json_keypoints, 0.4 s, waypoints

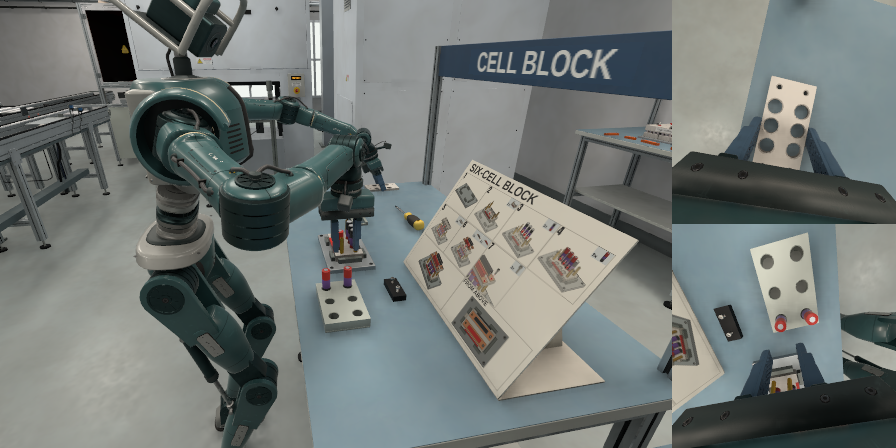R 356 -259 109, 0 0 -100, -100 0 0, 34. L 637 392 15, 37 0 -93, 0 -100 0, 61. Base. Camera 208 -950 484, 16 89 -42, 98 -18 -1
{"right": {"points": [355.7, -259.3, 229.2, 382.8, -258.9, 109.3, 328.9, -258.8, 109.2]}, "left": {"points": [592.9, 392.1, 126.6, 637.2, 351.1, 15.2, 637.5, 432.3, 15.0]}, "base": [0.0, 0.0, 0.000]}

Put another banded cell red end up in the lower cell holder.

{"right": {"points": [353.6, -287.9, 222.0, 380.5, -287.8, 102.0, 326.6, -287.7, 102.0]}, "left": {"points": [593.1, 392.1, 126.8, 637.4, 355.9, 15.4, 637.6, 427.7, 15.2]}, "base": [-0.1, 0.1, 0.000]}
